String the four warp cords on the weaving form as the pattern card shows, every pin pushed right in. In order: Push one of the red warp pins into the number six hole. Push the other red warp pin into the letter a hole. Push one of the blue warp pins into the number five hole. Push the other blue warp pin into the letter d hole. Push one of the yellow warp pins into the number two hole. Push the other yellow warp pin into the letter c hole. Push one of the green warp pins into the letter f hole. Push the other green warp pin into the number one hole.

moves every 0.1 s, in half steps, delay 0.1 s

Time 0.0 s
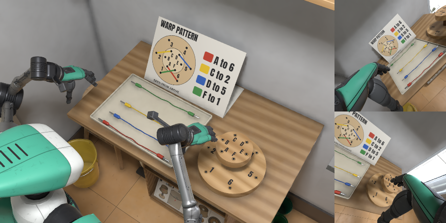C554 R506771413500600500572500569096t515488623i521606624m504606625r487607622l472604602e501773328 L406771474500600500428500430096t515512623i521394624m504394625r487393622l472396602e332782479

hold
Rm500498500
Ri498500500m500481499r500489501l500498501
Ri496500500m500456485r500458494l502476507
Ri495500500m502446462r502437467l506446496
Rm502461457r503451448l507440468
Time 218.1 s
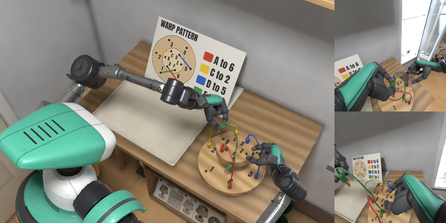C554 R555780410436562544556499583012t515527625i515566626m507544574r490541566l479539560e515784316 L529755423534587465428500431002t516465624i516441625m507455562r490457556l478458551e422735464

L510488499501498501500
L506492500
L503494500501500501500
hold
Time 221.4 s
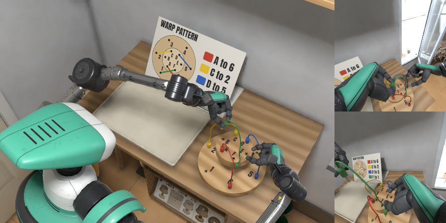C554 R555780410436562544556499583012t515527625i515566626m507544574r490541566l479539560e515784316 L531751422532588466428500431002t515465624i516441625m507455562r490457556l478458551e425734460

L497478500
L499478501e494484487
L501478501
L500480500
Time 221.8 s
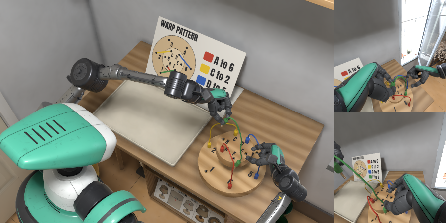C554 R555780410436562544556499583012t515527625i515566626m507544574r490541566l479539560e515784316 L531747422532588466428500431002t515465624i516441625m507455562r490457556l478458551e424732457

L501482499
L500482500
L501484501
L499484501
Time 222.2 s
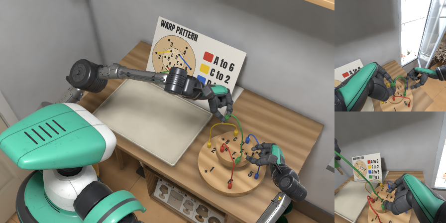C554 R555780410436562544556499583012t515527625i515566626m507544574r490541566l479539560e515784316 L531743422532588466428500431002t515465624i516441625m507455562r490457556l478458551e424730455

L500484500
L500486500
L500488500
L499488501
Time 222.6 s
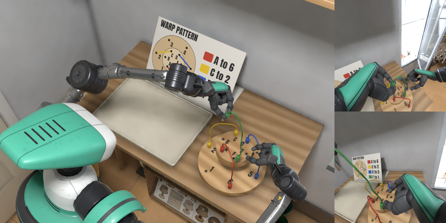C554 R555780410436562544556499583012t515527625i515566626m507544574r490541566l479539560e515784316 L531740423532588466428500431002t515465624i516441625m507455562r490457556l478458551e424730453

L498488504
L500490506
L501494507
L501498507
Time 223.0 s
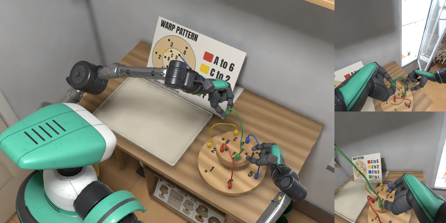C554 R555780410436562544556499583012t515527625i515566626m507544574r490541566l479539560e515784316 L531738423532588466428500431002t515465624i516441625m507455562r490457556l478458551e425730453

L501500507
L498500507
L498500507
L498500507
